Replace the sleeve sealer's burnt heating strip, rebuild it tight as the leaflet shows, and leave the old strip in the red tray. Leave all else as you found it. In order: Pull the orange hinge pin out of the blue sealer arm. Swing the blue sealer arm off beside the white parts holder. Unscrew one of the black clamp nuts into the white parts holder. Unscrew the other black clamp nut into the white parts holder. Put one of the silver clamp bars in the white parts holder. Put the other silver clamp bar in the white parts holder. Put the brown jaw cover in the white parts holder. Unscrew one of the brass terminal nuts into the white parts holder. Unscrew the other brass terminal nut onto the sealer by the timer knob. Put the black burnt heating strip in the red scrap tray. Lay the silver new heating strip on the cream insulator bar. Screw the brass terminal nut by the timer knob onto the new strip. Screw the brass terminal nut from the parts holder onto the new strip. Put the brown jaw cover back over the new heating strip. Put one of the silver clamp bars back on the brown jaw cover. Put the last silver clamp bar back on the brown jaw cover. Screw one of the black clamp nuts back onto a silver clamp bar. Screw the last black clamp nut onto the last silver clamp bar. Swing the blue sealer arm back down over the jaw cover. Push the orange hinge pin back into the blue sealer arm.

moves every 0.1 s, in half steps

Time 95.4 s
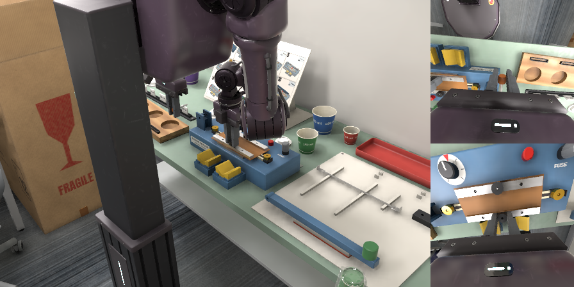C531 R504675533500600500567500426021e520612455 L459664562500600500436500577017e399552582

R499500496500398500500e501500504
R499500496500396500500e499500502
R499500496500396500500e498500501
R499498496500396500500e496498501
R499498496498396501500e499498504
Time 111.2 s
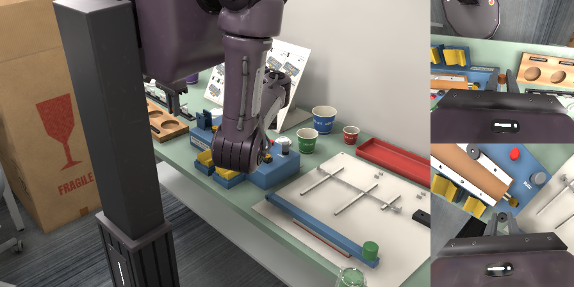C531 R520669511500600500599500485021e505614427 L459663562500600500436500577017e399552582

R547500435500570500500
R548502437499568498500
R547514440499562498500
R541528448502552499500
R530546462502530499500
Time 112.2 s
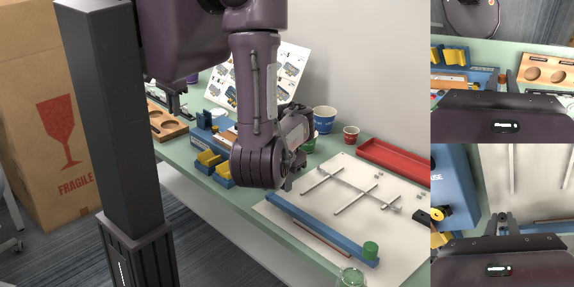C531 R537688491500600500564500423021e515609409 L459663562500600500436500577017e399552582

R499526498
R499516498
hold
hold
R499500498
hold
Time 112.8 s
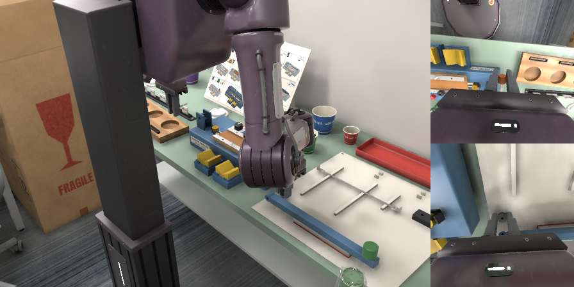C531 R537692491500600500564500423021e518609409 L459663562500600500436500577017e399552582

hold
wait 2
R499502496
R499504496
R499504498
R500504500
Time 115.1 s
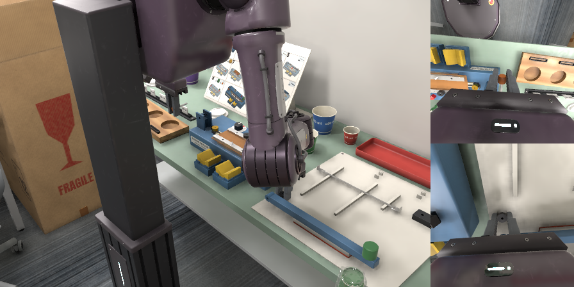C531 R537694491500600500564500423021e520609410 L459663562500600500436500577017e399552582

hold
hold
hold
hold
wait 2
Re528498502
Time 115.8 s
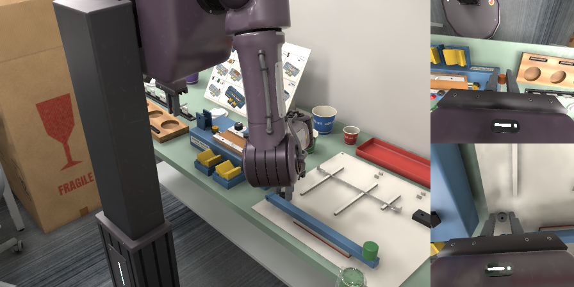C531 R537694491500600500564500423031e520609410 L459663562500600500436500577017e399552582

Re550496506
Re554494507
Re553492509
R499498498e556490512
Re559488516
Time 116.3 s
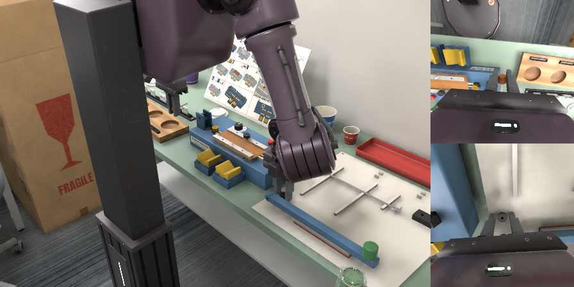C531 R537694491500600500564500423031e535607412 L459663562500600500436500577017e399552582

Re557486516
R501494496
R501484496e511498503
R499474496500502500500
R499464498500506500500
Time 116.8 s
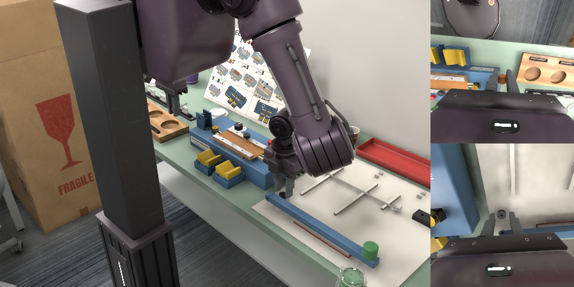C531 R537690491500600500563500422031e542605413 L459663562500600500436500577017e398552582

R498456499500524500500
R498448501500544500500
R500454500500546500500
R500466500500540500500e436522522
R499470504500538500500e411524529
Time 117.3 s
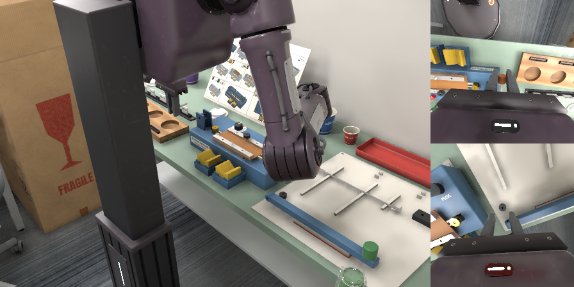C531 R537678491500600501531501405031e529610414 L459663562500600500436500577017e398552582

R499472504500536500500e371522537
R498474499498536501500
R494476502498554501500
R491480519499578498500
R488486531499594498500
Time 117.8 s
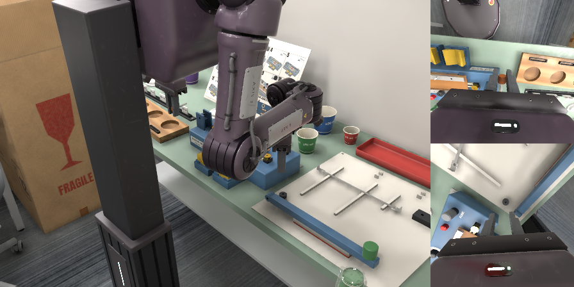C531 R536671495500600500475500403031e503612423 L458663562500600500436500577017e399552582

R487494533500598500500
R486498536500600500500
R484498536500598500500
R482496537500598500500
R482496537502598499500
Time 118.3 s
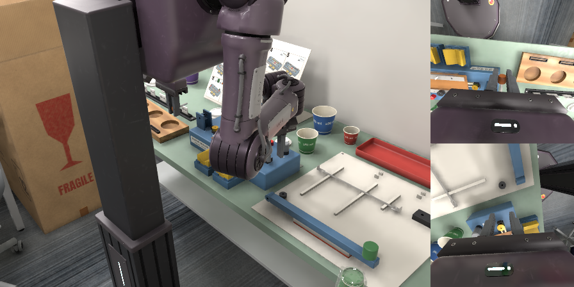C531 R531671506500600499407500464031e505613424 L459663562500600500436500577017e399552582

R482498537502598499500
R486498536502598499500
R486498536500598500500
R484498536500598500500
R484498536502598499500
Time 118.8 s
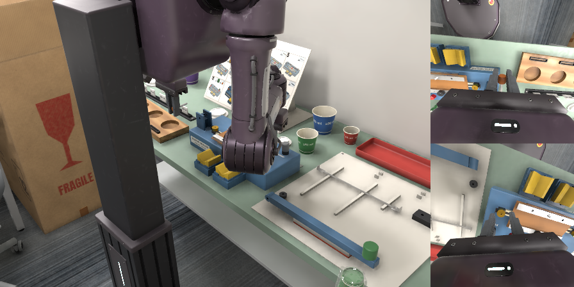C531 R527671516500600499416501555031e511614427 L459663562500600500436500577017e399552582

R485498534502598499500
R485498534502598499500
R484498536500600500500
R484498536500600500500
R484496536502598499500
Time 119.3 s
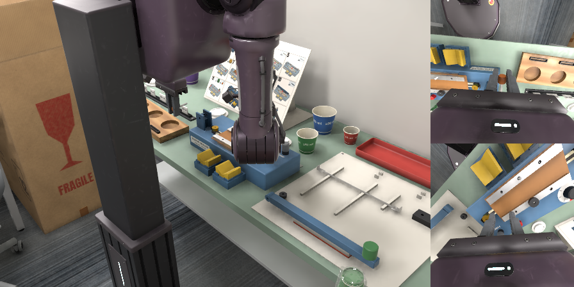C531 R523670527500600499496501600031e515615436 L459663562500600500436500577017e399552582

R482496537502598499500
R484496536500598500500
R484496538500598500500
R484496538502598499500
R485498534502590499500
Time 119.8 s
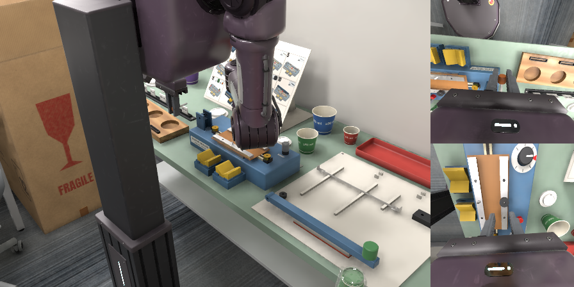C531 R518670538500600500578500563031e515614448 L459663562500600500436500577017e399552582

R487500525500576500500
R492500515500550500500
R497498505500522500500
R499498498
hold
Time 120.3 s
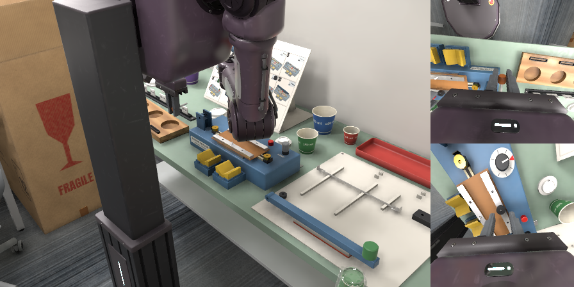C531 R517670541499600499594501535031e514612455 L459663562500600500436500577017e399552582

hold
hold
hold
Re502502493
hold
hold
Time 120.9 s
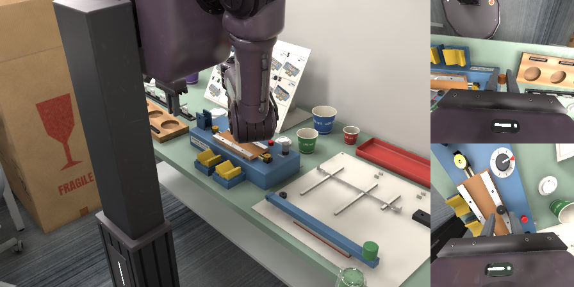C531 R517670541500600499593501536031e514613453 L459663562500600500436500577017e399552582

R499500498502494499500e502502491
R498502499502490499500
R496504499500486500500
R495504504500480500500
R495506506500478500500
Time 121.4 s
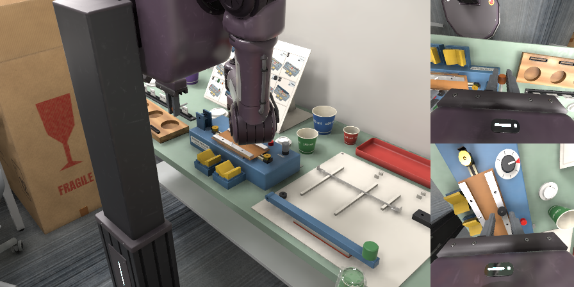C531 R516671541500600500590500544031e514613452 L459663562500600500436500577017e399552582

R497510503500480500500
R498512501500486500500
R499512498
R499510498
R499508496
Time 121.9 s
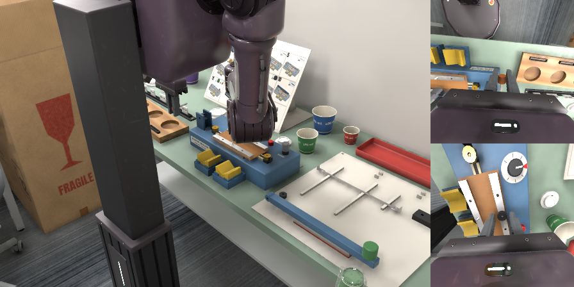C531 R515674543500600499584500555031e513613453 L459663562500600500436500577017e399552582

R499504498
R501502498
hold
hold
R499500498
hold
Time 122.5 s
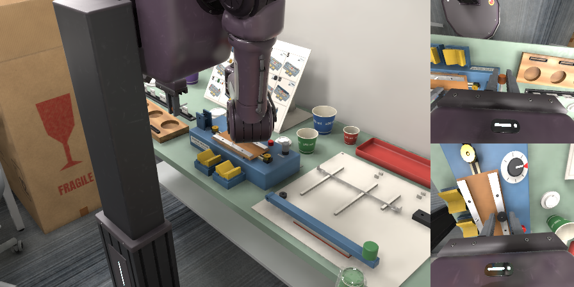C531 R515675543500600499584500555031e513613453 L459663562500600500436500577017e399552582

R499498498500500500469
R499500498
R498502499
hold
hold
hold
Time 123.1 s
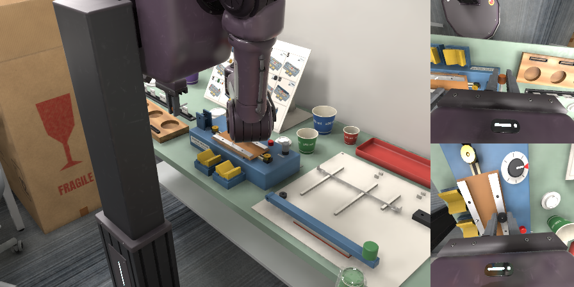C531 R515676543500600499584501555021e513613454 L459663562500600500436500577017e399552582

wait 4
R499500498502498499500
R499500498502496499500
hold
hold
R499500498500496500500
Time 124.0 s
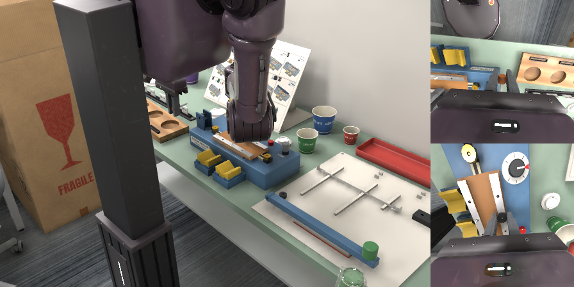C531 R515676543500600499583500556021e513613454 L459663562500600500436500577017e399552582

R499500498501494502500
hold
hold
R499500498500496500500
hold
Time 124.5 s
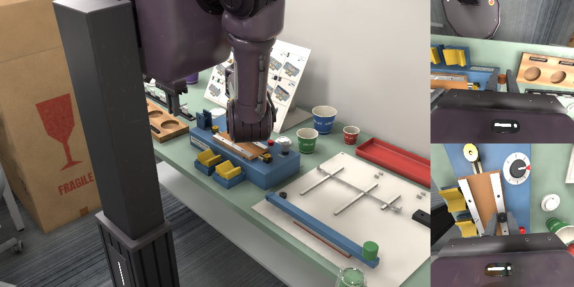C531 R515676543500600499581501559021e513613454 L459663562500600500436500577017e399552582

R499500496500496500500
hold
hold
R499500498500498500500
R499498498500496500500
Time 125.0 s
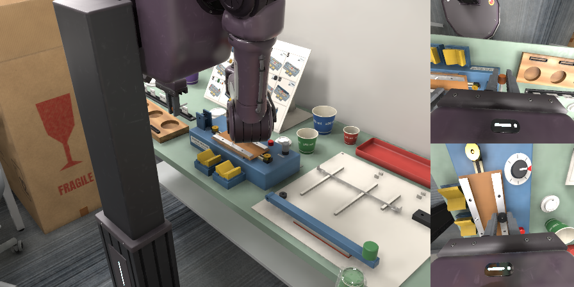C531 R515676543500600499579500561021e513613453 L459663562500600500436500577017e399552582

hold
hold
R499500498500498500500
R499500498500496500500
hold
hold
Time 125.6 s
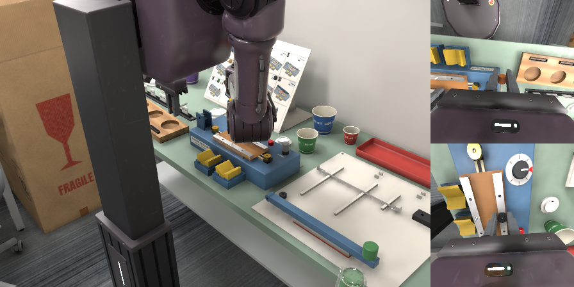C531 R515676543500600499578501563021e513613454 L459663562500600500436500577017e399552582

R499500496500476500500
R499500496500450500500
R499500498500426500500
R499500498500406500500
R499500498501396502500
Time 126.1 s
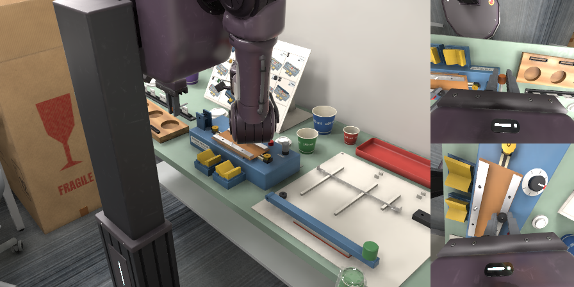C531 R515676543500600499544501590021e514613453 L459663562500600500436500577017e399552582

R499500498501396502500
R499500498500396500500
R499500498500396500500e516496512
R499500498500396500500
R499500498500396500500
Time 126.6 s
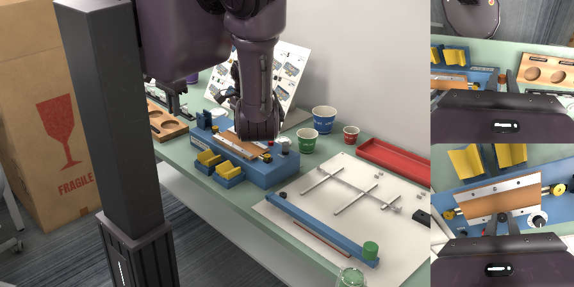C531 R515676543500600499448501585021e517612454 L459663562500600500436500577017e399552582

R499500498500398500500
R499500498500396500500
R499500498500396500500e523490528
R499500498500396500500
R499500498500396500500
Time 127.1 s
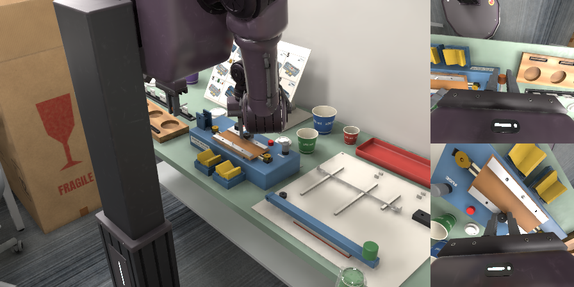C531 R515676543500600500400500493021e522611459 L459663562500600500436500577017e399552582

R498500499500396500500
R498500499500396500500
R498500499501396502500
R498500499501396502500
R498500499500398500500
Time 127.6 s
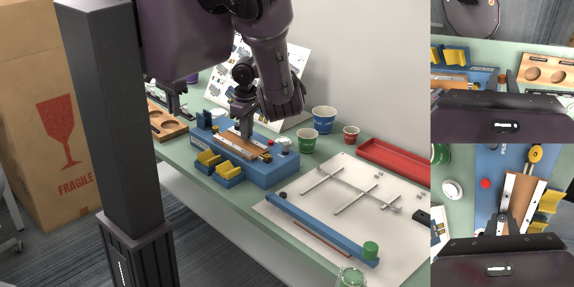C531 R515676543500600500452500412021e532606467 L459663562500600500436500577017e398552582

R498500499500398500500
R498500499500396500500
R498500499500396500500
R498500499500396500500
R498500499501396502500
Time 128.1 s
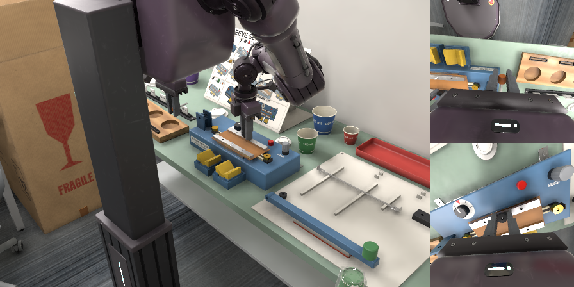C531 R515676543500600500548500412021e542599473 L459663562500600500436500577017e398552582

R498500499501396502500
R498500499500396500500
R498500499500396500500
R499500498500396500500
R499500498501396502500
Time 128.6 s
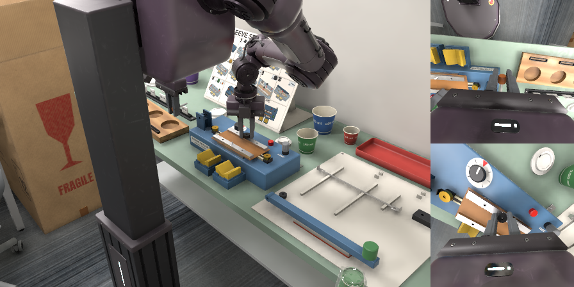C531 R515676543500600500600500493021e549591478 L459663562500600500436500577017e398552582

R499500498501396502500e513478515
R499500498500400500500
R499500498500418500500
R499500498500442500500
R499500498500470500500
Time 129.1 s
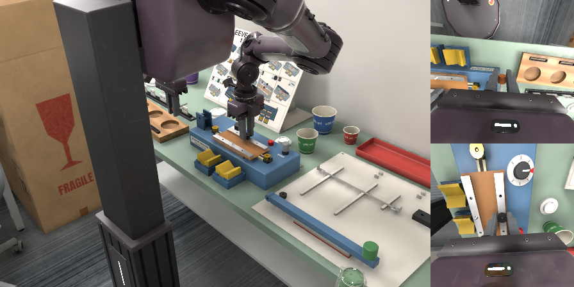C531 R515676543500600499576500565021e552586482 L459663562500600500436500577017e399552582

R499500498500490500500
hold
hold
R499500498500502500514
R499500498500502500509
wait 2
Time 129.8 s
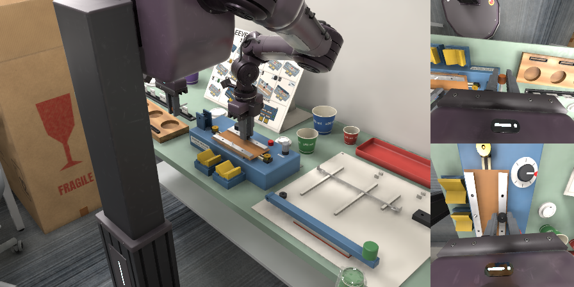C531 R515676543500600499570500572022e552585482 L459663562500600500436500577017e399552582

hold
R499498498
hold
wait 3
R501498498500522500500
R499498496500548500500
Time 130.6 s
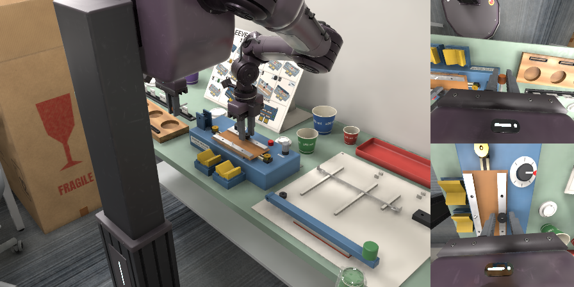C531 R515676543500600499575501566030e552586482 L459663562500600500436500577017e399552582

R499498496502574499500
R499498496502592499500
R501498498500600500500
R501500498500604500500e478528484
R499500496500604500500
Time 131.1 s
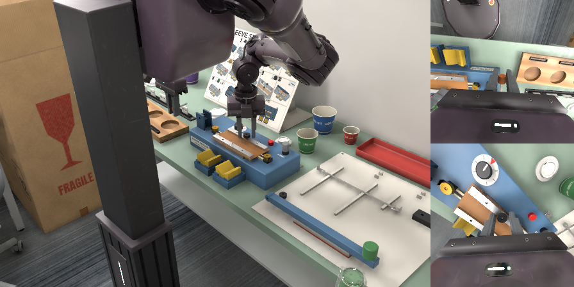C531 R515675543500600500600500497030e548592478 L459663562500600500436500577017e399552582

R501500496500604500500
R499498498502604499500
R499498498499604498500
R499498498500602500500
R499498498500602500500
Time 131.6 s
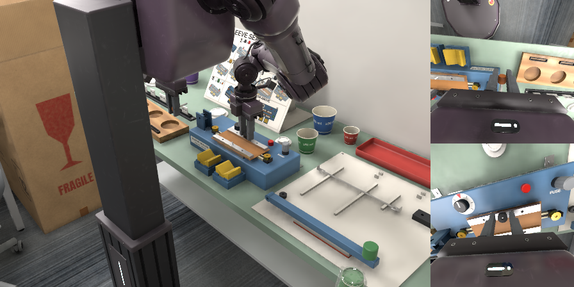C531 R515675543499600500543500410030e542599473 L459663562500600500436500577017e399552582

R501500496499604498500e466524483
R499498496500604500500
R497498497500602500500
R498498499502602499500e448528474
R499500498501604498500
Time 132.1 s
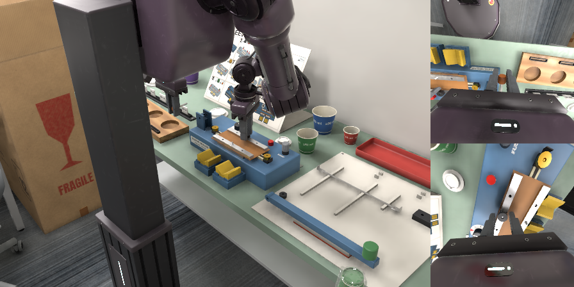C531 R515675543500600500457500410030e531606467 L459663562500600500436500577017e399552582

R501500496499604498500
R499498498500604500500
R501498498500602500500
R501498498502602499500
R499498498502604499500
